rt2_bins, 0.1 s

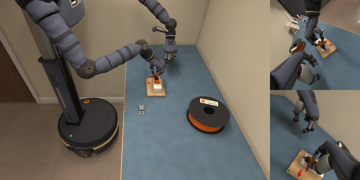R 565 -39 87, 0 -1 -100, 98 17 0, 11, tips 17 29 124, 16 64 125, 7 45 70, -10 41 61, -22 41 56. L 619 93 102, 0 0 -100, -11 99 0, 26, tips 15 -27 125, 24 -67 126, 7 -68 125, -10 -40 66, -22 -39 59. Base. Camera 533 -863 729, -9 72 -69, 99 13 1

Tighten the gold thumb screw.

0 128 128 128 128 128 128 235 125 130 128 132 126 128 128 128 128 128 128 128 128 128 128 128 128 128 128 128 128 186 128 128 128 128 128 128 128 128 128 128 128 128 128 128 128 128 128 128
